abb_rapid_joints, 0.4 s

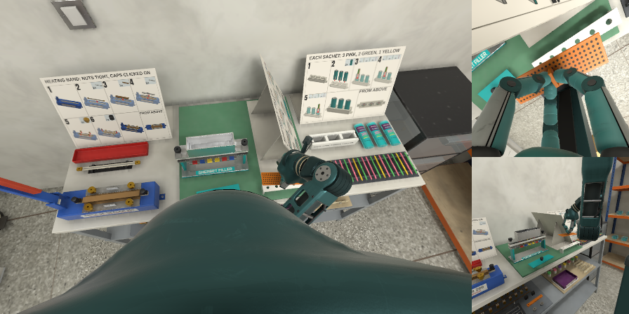R joints 55 5 123 51 -107 122, 349 -204 165, 18 3 -98, -88 -44 -17, 2, tips 0 -7 151, 12 7 153, -7 4 151. Torso joints 748. Base. Head -7 62. Camera 93 -7 824, 47 -6 -88, -12 -99 0
MoveAbsJ [55.4,5.3,122.9,51.5,-106.5,122.3], vmax, fine, tool0;
g_MoveTo 2.4;
Set_thumb [0.0,-7.2,151.4];
Set_index [11.6,6.7,153.0];
Set_middle [-6.8,3.9,150.6];
Set_torso [747.7];
Set_base [0.0,0.0,0.0];
Set_head [-7.0,62.0];

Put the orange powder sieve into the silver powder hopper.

MoveAbsJ [37.6,8.9,134.1,44.4,-110.2,144.5], vmax, fine, tool0;
g_MoveTo 0.0;
Set_thumb [1.0,2.8,145.6];
Set_index [-7.3,-6.3,140.0];
Set_middle [4.2,1.9,145.6];
